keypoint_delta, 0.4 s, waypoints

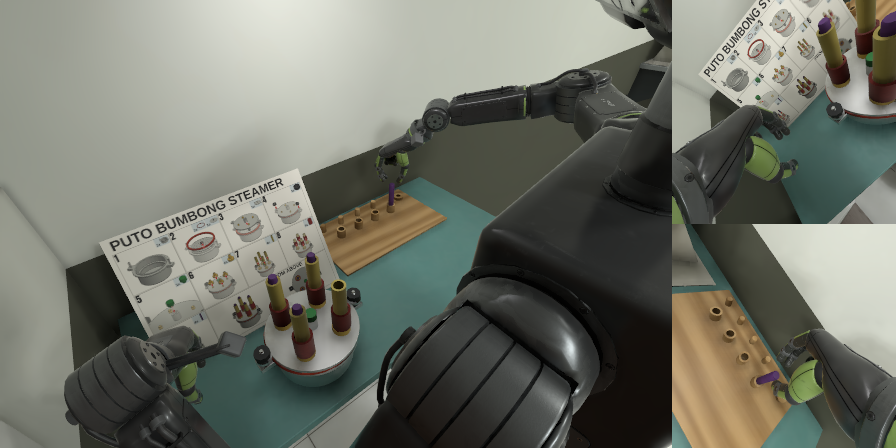R 134 520 866, 0 100 0, -89 0 45, 30, tips 14 24 124, 24 70 126, 6 69 125, -10 40 66, -22 39 59. L -245 497 261, 0 100 0, 35 0 -94, 41, tips 15 -19 124, 23 -75 125, 6 -75 125, -10 -40 66, -22 -39 60. Base. Camera 1470, -4 62 78, 100 6 0

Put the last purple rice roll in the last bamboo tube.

R503525500495501502504501498t500500500i500500500m500500500r500500500l500500500 L500500500502500496499500504t500500500i500501500m500500500r500500500l500501500 B500500500
